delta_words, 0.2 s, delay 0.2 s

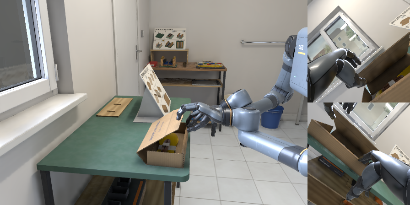R 212 439 1018, -35 94 7, -93 -35 8, 96, tips 17 -13 122, 29 107 123, 6 111 124, -18 107 121. L 117 337 847, -77 62 15, 59 78 -20, 46, tips 16 -15 124, 26 -78 125, 6 -78 125, -15 -78 121. Base. Camera 489, 0 29 96, 100 1 0

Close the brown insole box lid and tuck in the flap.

R down 19 away 1 tipright 4 close 6t500500500i499494502m500483504r500500500 L left 25 down 9 away 4 tipaway 0 close 15t500492500i499509500m500508500r501509500 B500500500
